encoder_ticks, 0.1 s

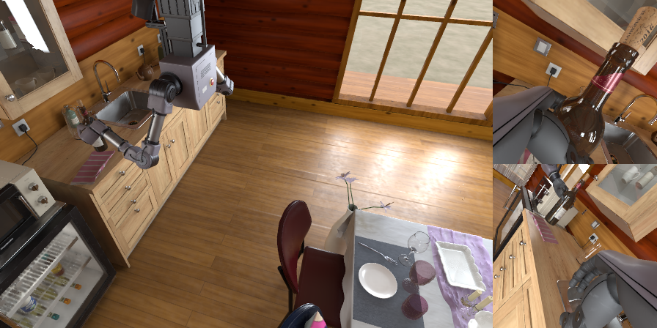R joints -20 34 141 45 -62 -21, 378 -243 353, 26 9 -96, 66 71 24, 39, tips 15 20 124, 23 74 126, 5 74 125, -13 74 122, -34 75 109. L joints 5 29 113 65 -52 43, 547 236 417, 18 -89 -42, -98 -20 1, 63, tips 16 -8 124, 24 -84 125, 5 -87 125, -15 -89 122, -36 -84 109. Torso joints 639. Base. Camera -705 1282 1368, 22 -71 -67, -95 -30 0
1816,2432,3650,2555,1342,1805,39,15,20,124,23,74,126,5,74,125,-13,74,122,-34,75,109,2104,2377,3328,2787,1462,2535,63,16,-8,124,24,-84,125,5,-87,125,-15,-89,122,-36,-84,109,639,0,0,2048

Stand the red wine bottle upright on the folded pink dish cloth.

1817,2431,3649,2555,1340,1804,40,15,19,125,23,73,125,5,74,125,-14,75,122,-34,75,109,2143,2398,3211,2861,1491,2439,48,22,-59,109,22,-56,120,5,-73,122,-15,-82,122,-38,-80,110,639,0,0,2048
